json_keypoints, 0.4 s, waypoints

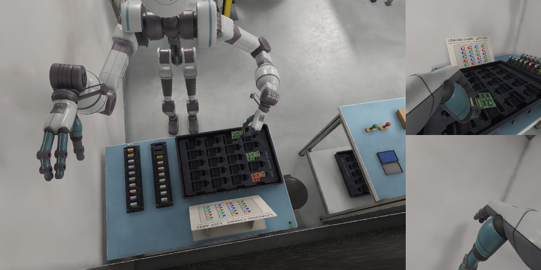R 930 -234 904, 81 0 -58, 58 -1 81, 119, tips 21 -14 152, 30 130 154, 6 130 154. L 513 408 131, 9 -51 -86, -99 2 -11, 13, tips 22 -34 153, 23 -79 155, 9 -56 79. Base. Camera 1155 101 1582, -40 3 -92, 5 100 2
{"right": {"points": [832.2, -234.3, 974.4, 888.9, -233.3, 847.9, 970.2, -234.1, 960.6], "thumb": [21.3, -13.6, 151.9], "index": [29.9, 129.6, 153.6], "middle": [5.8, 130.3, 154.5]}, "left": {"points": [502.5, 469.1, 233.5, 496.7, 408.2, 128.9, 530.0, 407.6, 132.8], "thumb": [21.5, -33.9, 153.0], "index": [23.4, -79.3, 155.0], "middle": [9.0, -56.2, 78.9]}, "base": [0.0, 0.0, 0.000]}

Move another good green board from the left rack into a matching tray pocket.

{"right": {"points": [832.6, -234.2, 974.3, 889.2, -233.3, 847.7, 970.5, -234.1, 960.4], "thumb": [21.2, -13.5, 151.9], "index": [30.0, 129.5, 153.6], "middle": [5.7, 130.2, 154.5]}, "left": {"points": [492.3, 552.3, 199.3, 491.8, 479.7, 103.2, 511.6, 482.1, 103.4], "thumb": [23.9, -51.4, 148.7], "index": [26.2, -60.9, 149.5], "middle": [9.0, -56.3, 79.0]}, "base": [0.0, -0.1, 0.000]}
